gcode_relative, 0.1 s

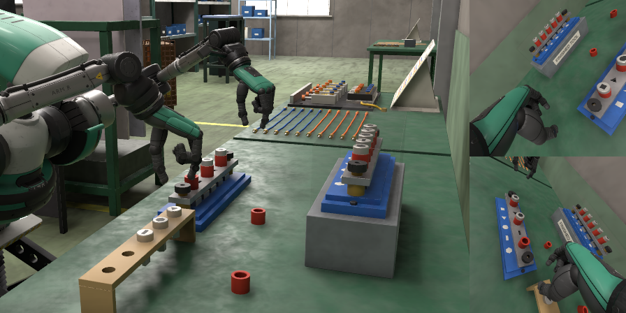R 548 -110 116, -1 0 -100, 73 68 -1, 22, tips 15 21 124, 15 73 125, 6 43 74, -10 40 65, -22 40 58. L 589 291 136, 0 -1 -100, -93 38 0, 22, tips 15 -21 124, 15 -73 125, 7 -43 74, -10 -40 66, -21 -39 60. Base. Camera 913 -1015 410, -26 93 -26, 96 28 0

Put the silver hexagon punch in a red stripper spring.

T1 G91 G1 X2.0 Y-21.8 Z-0.8 A0.0 B0.2 C1.1 S22.4
